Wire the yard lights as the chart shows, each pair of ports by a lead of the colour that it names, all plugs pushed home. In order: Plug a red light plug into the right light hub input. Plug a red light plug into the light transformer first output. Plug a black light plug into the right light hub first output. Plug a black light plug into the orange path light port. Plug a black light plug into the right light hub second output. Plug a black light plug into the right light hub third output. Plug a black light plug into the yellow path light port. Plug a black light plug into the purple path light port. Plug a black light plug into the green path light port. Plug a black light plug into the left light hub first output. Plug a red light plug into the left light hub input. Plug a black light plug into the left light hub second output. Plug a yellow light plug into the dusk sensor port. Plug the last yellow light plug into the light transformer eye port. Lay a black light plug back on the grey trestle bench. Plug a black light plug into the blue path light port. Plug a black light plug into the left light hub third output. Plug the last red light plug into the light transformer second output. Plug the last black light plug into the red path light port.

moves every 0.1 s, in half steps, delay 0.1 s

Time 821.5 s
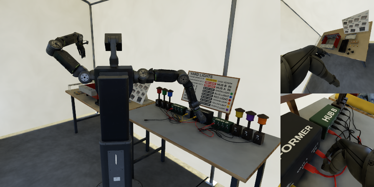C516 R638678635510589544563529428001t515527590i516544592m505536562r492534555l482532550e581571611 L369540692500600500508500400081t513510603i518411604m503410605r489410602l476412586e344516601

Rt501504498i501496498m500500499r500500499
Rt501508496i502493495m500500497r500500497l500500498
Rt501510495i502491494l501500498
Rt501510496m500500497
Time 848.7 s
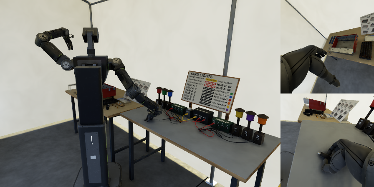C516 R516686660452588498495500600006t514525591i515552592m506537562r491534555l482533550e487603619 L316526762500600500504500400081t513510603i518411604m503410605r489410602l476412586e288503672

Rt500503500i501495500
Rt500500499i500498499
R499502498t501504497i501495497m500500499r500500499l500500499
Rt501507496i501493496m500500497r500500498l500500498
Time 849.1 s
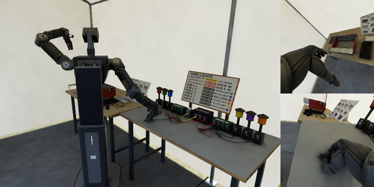C516 R516686660452588498495500600004t514526591i516548593m506537562r491534555l482533550e487603619 L316526762500600500504500400081t513510603i518411604m503410605r489410602l476412586e288503672

Rt501508497i501492496l501500498
R500502500m500500497r500500498l501500498
Rm500500497r500500498l501500498
Rr500500498
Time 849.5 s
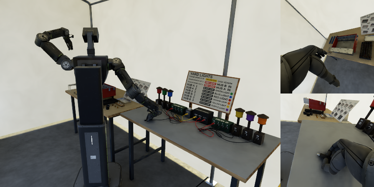C516 R516687660452588498495500600003t515527590i515547591m506537558r491534552l483533547e487603619 L316526762500600500504500400081t513510603i518411604m503410605r489410602l476412586e288503672

Rm500500497r500500498l500500498
hold
Rm500500498r500500498l500500498
Rm500500498r500501498
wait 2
R498496501m500501499r500501498l500501499
R497488499
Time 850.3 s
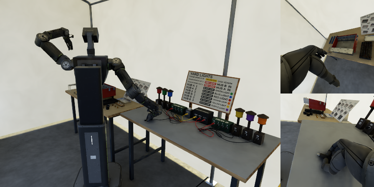C516 R516687660452588498495500600003t515527590i515547591m506537554r491535549l482533545e487603619 L316526762500600500504500400081t513510603i518411604m503410605r489410602l476412586e288503672

R497478499
R499472503
R496474514501504502500
R492480528501510502500
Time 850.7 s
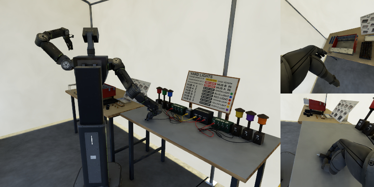C516 R515683660452588498495500600003t515527590i515547591m506538553r492536547l482534544e486601616 L316526762500600500504500400081t513510603i518411604m503410605r489410602l476412586e288503672

R489488537501514504500
R488494542501516504500
R486496542501516502500
R487496544501516502500
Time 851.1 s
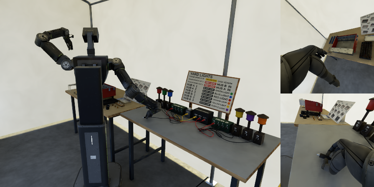C516 R514681665451587501502500600003t515527590i515547591m506538553r492536547l482534544e485601615 L316526762500600500504500400081t513510603i518411604m503410605r489410602l476412586e288503672

R485496545501516502500
R485498545501516502500
R485500545503516501500
R487500546502516499500
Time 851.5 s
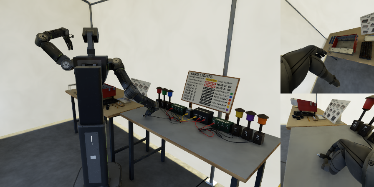C516 R511681674450586506511500599003t515527590i515547591m506538553r492536547l482534544e483603615 L316526762500600500504500400081t513510603i518411604m503410605r489410602l476412586e288503672

R490500547500516500500
R492500547500518500500
R492500547500518500500e497506503
R492500547502518499500
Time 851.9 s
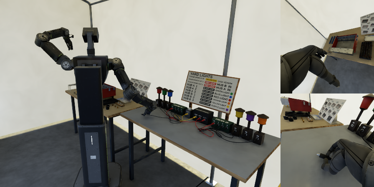C516 R510681682451586511521500598003t515527590i515547591m506538553r492536547l482534544e481604616 L316526762500600500504500400081t513510603i518411604m503410605r489410602l476412586e288503672

R492500547500518500500
R492498547500518500500
R492498547500518500500
R493496544502520499500
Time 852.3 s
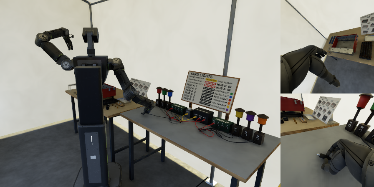C516 R508681691452586516532500595003t515527590i515547591m506538553r492536547l482534544e480606616 L316526762500600500504500400081t513510603i518411604m503410605r489410602l476412586e288503672

R493498544502520499500
R495498545502520499500
R494500542500516500500
R494500535500514500500
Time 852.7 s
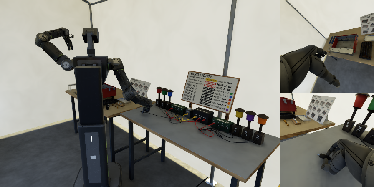C516 R507681699454586522543499591003t514527590i515547591m506538553r492536547l482534544e479607618 L316526762500600500504500400081t513510603i518411604m503410605r489410602l476412586e288503672

R496500528500512500500
R498498521500510500500
hold
R499498504
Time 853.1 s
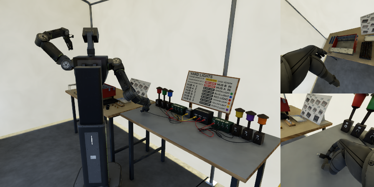C516 R506681705456586525549500587003t514527590i515547591m506538553r492536547l482534544e480608619 L316526762500600500504500400081t513510603i518411604m503410605r489410602l476412586e288503672

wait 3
R500500500
hold
R499500504
R500498506500502500500
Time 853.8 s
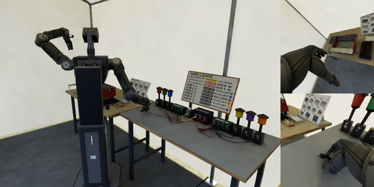C516 R506681705456586526550500586003t514527590i515547591m506538553r492536547l482534544e480608619 L316526762500600500504500400081t513510603i518411604m503410605r489410602l476412586e288503672

R499498509
R499496511500504500500
R497498511
R497498511500504500500
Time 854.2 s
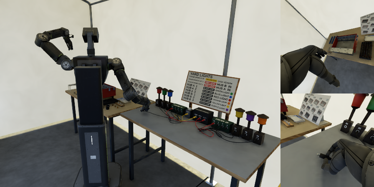C516 R506680707457586526551500586003t514527590i515547591m506538553r492536547l482534544e480609620 L316526762500600500504500400081t513510603i518411604m503410605r489410602l476412586e288503672

R497500511
R498500513500504500500
R498500515
R498498515502504499500e506500506
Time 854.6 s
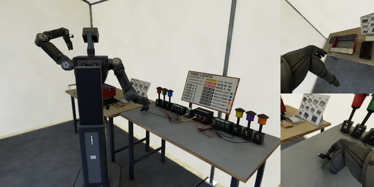C516 R506680709457586527553500585003t514527590i515547591m506538553r492536547l482534544e480609621 L316526762500600500504500400081t513510603i518411604m503410605r489410602l476412586e288503672

R498498515502504499500e506500505
R498498513e504502505
R496498514500504500500
R498498513
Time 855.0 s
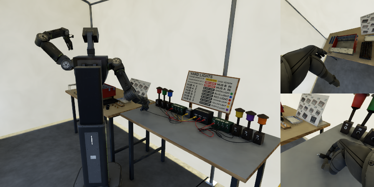C516 R506680712458586528555499584003t514527590i515547591m506538553r492536547l482534544e481610622 L316526762500600500504500400081t513510603i518411604m503410605r489410602l476412586e288503672

R498498513500504500500
R497498511
R497498511499504498500
R497500511
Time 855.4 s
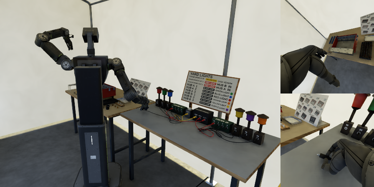C516 R505680715459586529556499583003t514527590i515547591m506538553r492536547l482534544e481611623 L316526762500600500504500400081t513510603i518411604m503410605r489410602l476412586e288503672

R497500511500504500500
R497500511
R497500511500504500500
R498498513
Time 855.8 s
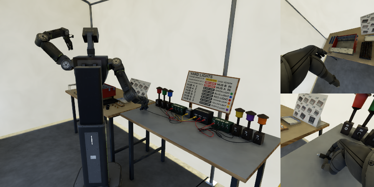C516 R505680717459586530558499581003t514527590i515547591m506538553r492536547l482534544e480612624 L316526762500600500504500400081t513510603i518411604m503410605r489410602l476412586e288503672

R498498513500504500500
R500498513500504500500
R500500513
R500500513500504500500
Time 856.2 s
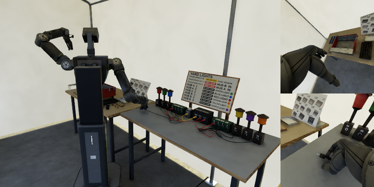C516 R504680719460586530560499580003t514527590i515547591m506538553r492536547l482534544e479613626 L316526762500600500504500400081t513510603i518411604m503410605r489410602l476412586e288503672

R498500513
R500500513500504500500
R500498513
R498498513500504500500
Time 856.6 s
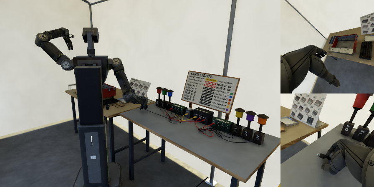C516 R504680722461586531562500579003t514527590i515547591m506538553r492536547l482534544e478615628 L316526762500600500504500400081t513510603i518411604m503410605r489410602l476412586e288503672

R497498516
R496500514502504499500
R498498513
R499498511500504500500
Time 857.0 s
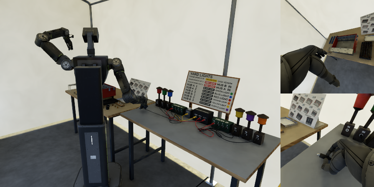C516 R504680724461586532563500578003t514527590i515547591m506538553r492536547l482534544e477617630 L316526762500600500504500400081t513510603i518411604m503410605r489410602l476412586e288503672

R500496513
R500498513500504500500
R498498513
R496498514500504500500
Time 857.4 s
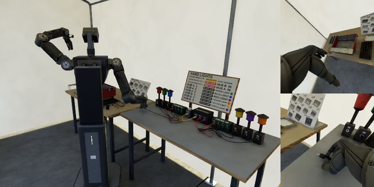C516 R504680727462586533565499576003t514527590i515547591m506538553r492536547l482534544e475619632 L316526762500600500504500400081t513510603i518411604m503410605r489410602l476412586e288503672

R496498514500504500500
R498498513
R500500513500504500500
R499500511
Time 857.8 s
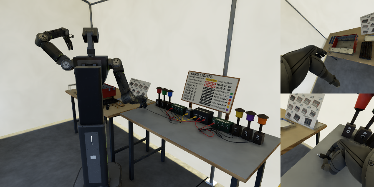C516 R503680730463586534566499575003t514527590i515547591m506538553r492536547l482534544e474620633 L316526762500600500504500400081t513510603i518411604m503410605r489410602l476412586e288503672

R497500511499504498500
R497498511
R497498511502504499500
R497498511
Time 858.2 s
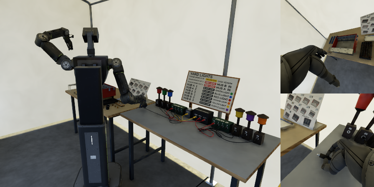C516 R503680732464587534568499573003t514527590i515547591m506538553r492536547l482534544e472622636 L316526762500600500504500400081t513510603i518411604m503410605r489410602l476412586e288503672

R497498511500504500500
R498498513
R498498513500504500500
R497498511
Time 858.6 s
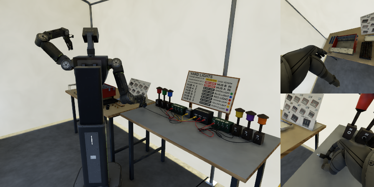C516 R503679734464587535569499572003t514527590i515547591m506538553r492536547l482534544e471623637 L316526762500600500504500400081t513510603i518411604m503410605r489410602l476412586e288503672

R497498511500504500500
R497498511
R497500511500504500500e502502508
R499500511e508500506
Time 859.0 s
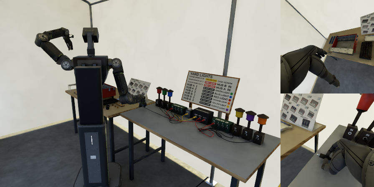C516 R502679737465587536571499571003t514527590i515547591m506538553r492536547l482534544e469624640 L316526762500600500504500400081t513510603i518411604m503410605r489410602l476412586e288503672

R499500511500504500500e509500508
R499500511
R497500511
R497500511502502499500
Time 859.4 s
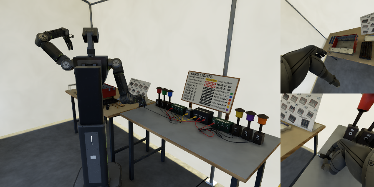C516 R502680739466587536572499569003t514527590i515547591m506538553r492536547l482534544e470624641 L316526762500600500504500400081t513510603i518411604m503410605r489410602l476412586e288503672

hold
R499500503500502500500
hold
hold
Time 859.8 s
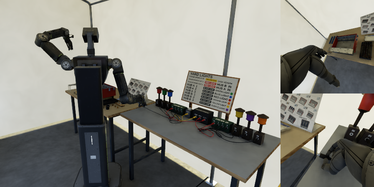C516 R502680741466587537573499569003t514527590i515547591m506538553r492536547l482534544e470625642 L316526762500600500504500400081t513510603i518411604m503410605r489410602l476412586e288503672

hold
hold
R502492499500502500500
R504486499500504500500e503498495
R506482498500510500500e497500497
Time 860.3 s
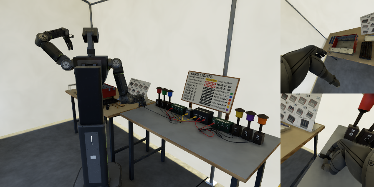C516 R502679741467587537573499568003t514527590i515547591m506538553r492536547l482534544e469625642 L316526762500600500504500400081t513510603i518411604m503410605r489410602l476412586e288503672

R508486499500516500500e487502500
R513488500500524500500e477506505
R517490501499528498500e472510511
R519492500499530498500e470510512
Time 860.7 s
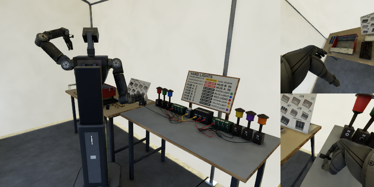C516 R504677741471587540580499560003t514527590i515547591m506538553r492536547l482534544e468625642 L316526762500600500504500400081t513510603i518411604m503410605r489410602l476412586e288502672

R519494500499532498500e471510515
R519494500499532498500e473510515
R519496500499532498500e474510519
R517496501499532498500t502508497i501494497r500501499l500501499e475510520
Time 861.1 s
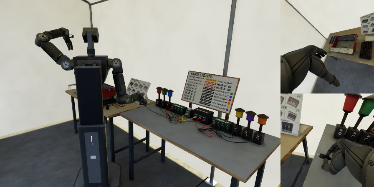C516 R508676742481587545591499542003t514527590i515547591m506538553r492536547l482534544e462628645 L316526762500600500504500400081t513510603i518411604m503410605r489410602l476412586e288503672

R517496501500532500500e478508522
R518496503500532500500e482508522
R520498502499532498500e485508526
R521498502499532498500e489508526
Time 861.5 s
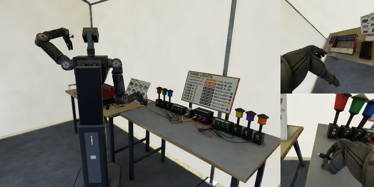C516 R510675742488587547597499526003t515527591i515547592m506538553r492536547l482535543e459629648 L316526762500600500504500400081t513510603i518411604m503410605r489410602l476412586e288502672

R522498504499532498500e494506527
R520498504499532498500e498504526
R518498505497532499500e500504527
R518498503498532501500e504502526
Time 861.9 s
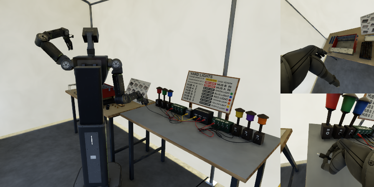C516 R515675743500588548600498504003t515527591i515547592m506538553r492536547l482535543e458630654 L316526762500600500504500400081t513510603i518411604m503410605r489410602l476412586e288503672

R519498500498532501500e508502525
R521498500499532498500e510502526
R520496502499532498500e502504533
R519498500497532499500
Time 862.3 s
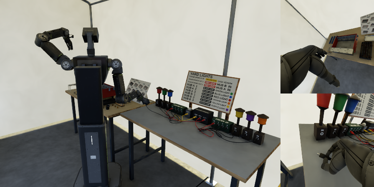C516 R518675744508588547599498487003t515527591i515547592m506538553r492536547l482535543e459630657 L316526762500600500504500400081t513510603i518411604m503410605r489410602l476412586e288503672

R518500498498532501500
R520502496497532499500
R518500498497530499500
R518500496497530499500
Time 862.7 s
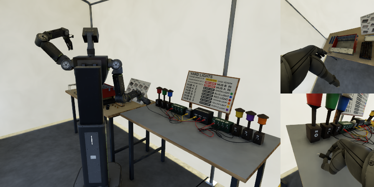C516 R522675744517588544595497468003t515527591i515547592m506538553r492536547l482535543e457631664 L316526762500600500504500400081t513510603i518411604m503410605r489410602l476412586e288503672

R518500496497532499500
R518502496497532499500
R518500496499532498500
R518498498500532500500
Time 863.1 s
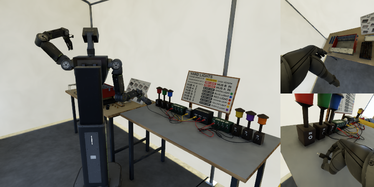C516 R525675743525589538587496451003t515527591i515547592m506538553r492536547l482535543e455631671 L316526762500600500504500400081t513510603i518411604m503410605r489410602l476412586e288503672

R518498498498532501500
R520498498498532501500
R521498500497532499500
R523498499497532499500
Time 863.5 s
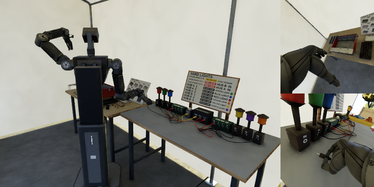C516 R528675743532589532576496435003t515527591i515547592m506538553r492536547l482535543e456629679 L316526762500600500504500400081t513510603i518411604m503410605r489410602l476412586e288503672

R526498502497532499500
R530498509498532501500e516474570
R535500518498530501500e518466583
R538502526498520501500e521462579
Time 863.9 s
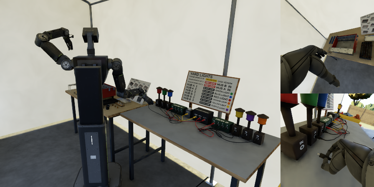C516 R533675744538589524562495422003t516527591i515547592m506538553r492536547l482535543e458627689 L316526762500600500504500400081t513510603i518411604m503410605r489410602l476412586e287503672

R536504528498510501500t500507497i502493496e531466564
R531506524
R524504517
R513504508
